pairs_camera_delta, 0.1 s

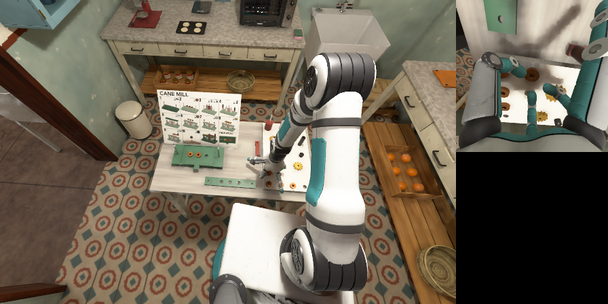R 209 98 982, 0 49 87, 76 -56 32, 40, tips 0 -28 133, 112 -36 129, 16 23 132, -17 23 132, -113 -36 129. Base. Camera 926, 0 -50 -87

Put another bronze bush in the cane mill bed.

position x=+0 y=+8 z=+14 rotation rx=+0.0 ry=+0.0 rz=+0.1 grip=+1 thumb thumb_x=+0 thumb_y=+0 thumb_z=+0 index index_x=+0 index_y=+0 index_z=+0 middle middle_x=+0 middle_y=+0 middle_z=+0 ring ring_x=+0 ring_y=+0 ring_z=+0 little little_x=+0 little_y=+0 little_z=+0 | base forward=+0 left=+0 turn_left=+0.0
